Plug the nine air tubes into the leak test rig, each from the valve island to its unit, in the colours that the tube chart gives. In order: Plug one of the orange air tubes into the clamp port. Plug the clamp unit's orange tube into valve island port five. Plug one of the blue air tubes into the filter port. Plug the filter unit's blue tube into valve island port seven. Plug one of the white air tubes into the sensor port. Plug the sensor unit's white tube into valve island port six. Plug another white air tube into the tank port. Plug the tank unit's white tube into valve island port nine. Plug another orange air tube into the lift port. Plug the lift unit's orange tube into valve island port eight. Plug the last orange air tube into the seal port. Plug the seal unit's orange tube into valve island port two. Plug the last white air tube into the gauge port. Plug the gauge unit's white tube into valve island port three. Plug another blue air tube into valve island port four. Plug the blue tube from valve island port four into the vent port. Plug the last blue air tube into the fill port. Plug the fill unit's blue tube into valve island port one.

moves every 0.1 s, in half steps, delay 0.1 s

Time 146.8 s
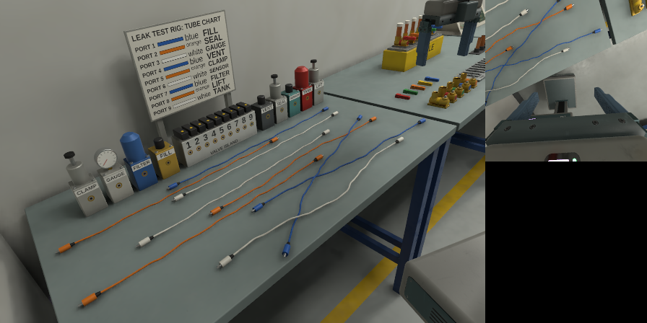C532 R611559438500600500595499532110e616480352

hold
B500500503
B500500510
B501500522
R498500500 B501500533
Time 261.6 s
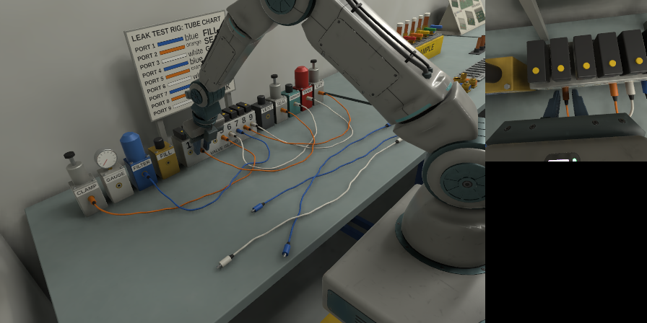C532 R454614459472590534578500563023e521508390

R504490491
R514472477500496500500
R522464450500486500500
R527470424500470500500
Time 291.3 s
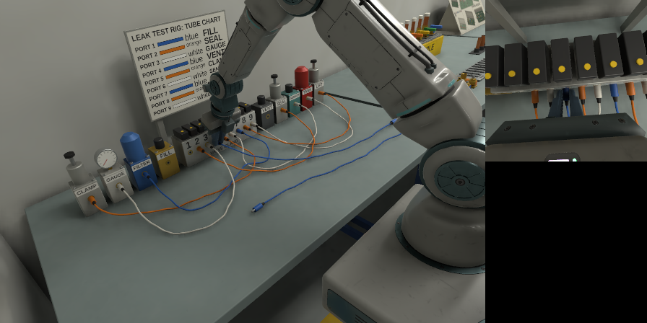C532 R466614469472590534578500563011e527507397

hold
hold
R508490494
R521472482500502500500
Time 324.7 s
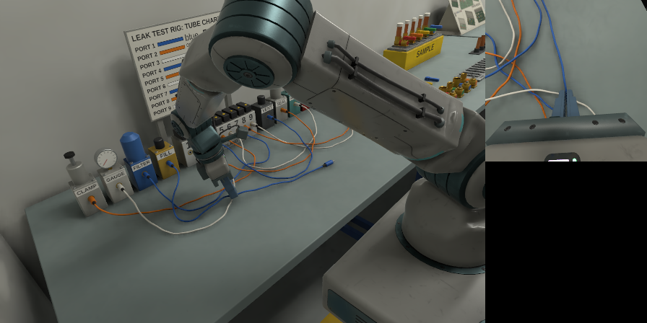C532 R478621406526596506524499403003e503517340

R437502456
R435502455
R435500455
R437500456
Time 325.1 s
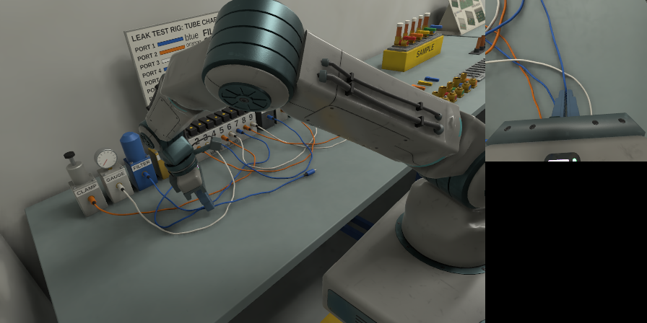C532 R464621397526596506524499403003e501522336

R435500455
R435502455e482536488
R437502456
R438504458
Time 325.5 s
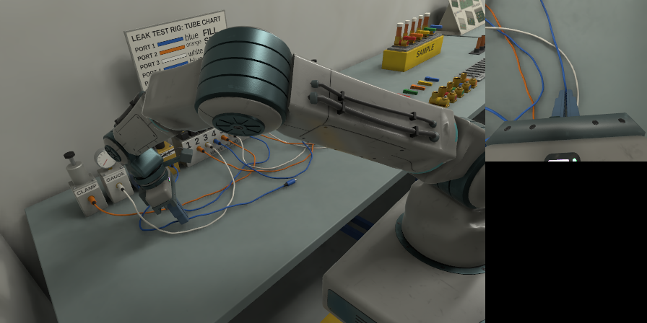C532 R450621387526596506524499403003e497529334

R443510462
R454518468
R466520477500500502520
R482512489
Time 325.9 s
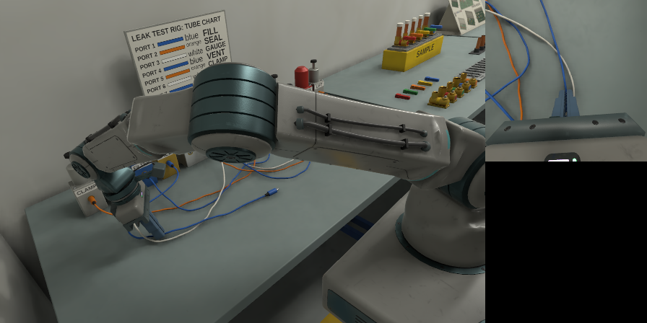C532 R437623379526596506524500403003e493537333

hold
hold
R500500498
R500488498
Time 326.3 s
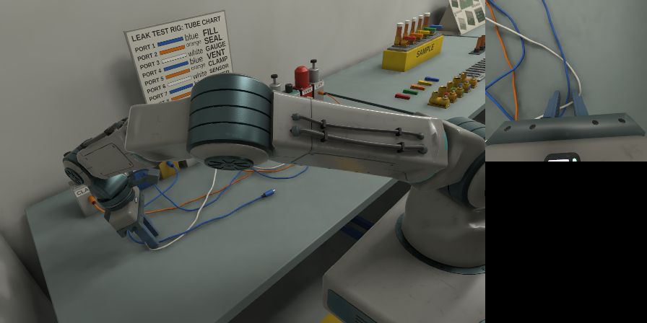C532 R435624377525597506524500403023e493538334

R500472500
R502456500
R500450500
R500466500
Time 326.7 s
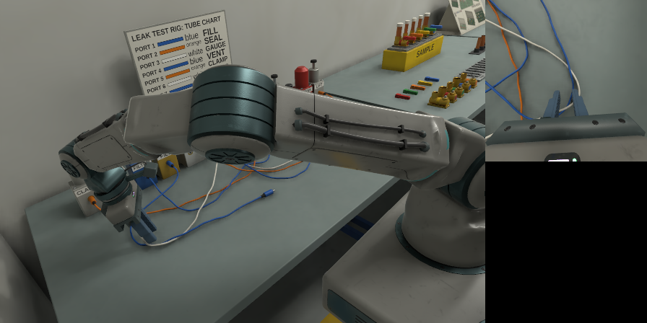C532 R435619377525597506524500403023e494535334

hold
hold
hold
R503474503
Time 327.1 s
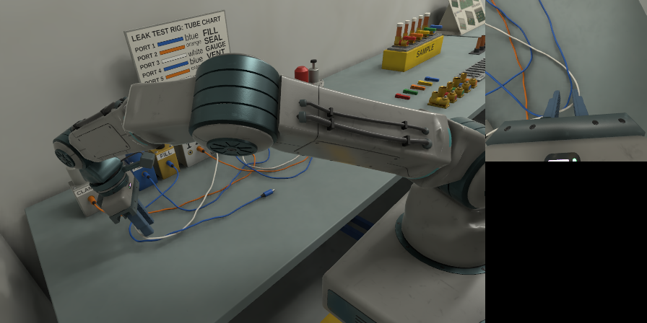C532 R435614377525597506524500403023e495533334

R513452507500498498500
R546454523501492496500
R581468540501488494500e533450483
R601480551502486492500
